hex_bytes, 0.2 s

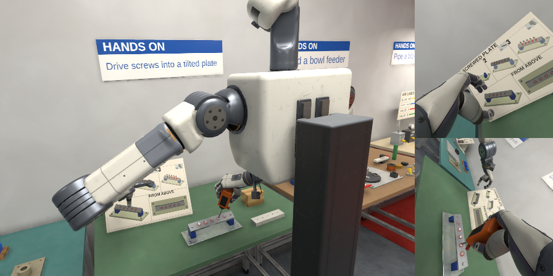R 50 494 891, -21 88 42, -93 -31 17, 34, tips 22 23 124, 20 74 126, 3 72 125, -13 65 122, -28 68 109. L -375 506 945, -16 91 39, 32 42 -85, 50, tips 15 -14 124, 23 -79 126, 6 -79 125, -10 -40 66, -21 -39 59. Base. Camera 701, -1 26 97, 100 5 0

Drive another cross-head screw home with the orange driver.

80180E7FC7F77F3839CC38008008008008008008008008008008008008008008008008008008008008007A0800800800800800800800800800800800800800800800800800800
